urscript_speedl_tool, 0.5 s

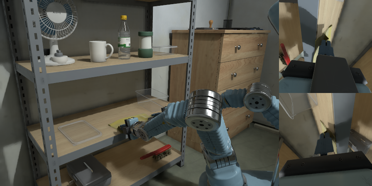R 89 471 1085, -74 31 60, 20 95 -24, 2. L -81 470 939, -54 33 78, -21 -94 25, 2. Camera 942, 0 29 96, 100 0 0

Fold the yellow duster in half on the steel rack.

speedl(in_tool([-0.004, -0.006, -0.018, 0.01, 0.01, 0.00]), a=5) # right
rq_move(206) # right
speedl(in_tool([-0.001, 0.007, -0.018, 0.09, -0.06, 0.00]), a=5) # left
rq_move(207) # left
